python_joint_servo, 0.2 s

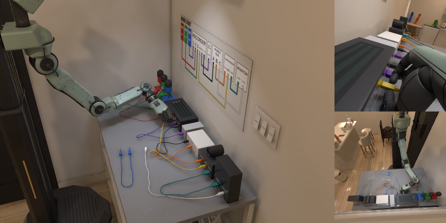R joints -16 29 70 -57 -89 109, 739 -11 827, 42 -24 -88, -2 -97 26, 8, tips 23 37 128, 24 73 130, 8 54 76, -13 52 67. Torso joints 601. Base. Camera 211 -1566 1894, 26 81 -52, 95 -32 -1
arm.servo_j([-0.287, 0.498, 1.217, -0.986, -1.559, 1.899])
arm.gripper.move(0.008)
arm.move_thumb(0.023, 0.037, 0.128)
arm.move_index(0.024, 0.073, 0.130)
arm.move_middle(0.008, 0.054, 0.076)
arm.move_ring(-0.013, 0.052, 0.067)
torso.move(0.601)
base.move(0.000, 0.000, 0.000)

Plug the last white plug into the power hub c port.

arm.servo_j([-0.291, 0.495, 1.236, -0.988, -1.570, 1.889])
arm.gripper.move(0.010)
arm.move_thumb(0.023, 0.035, 0.128)
arm.move_index(0.023, 0.077, 0.130)
arm.move_middle(0.008, 0.053, 0.082)
arm.move_ring(-0.013, 0.050, 0.072)
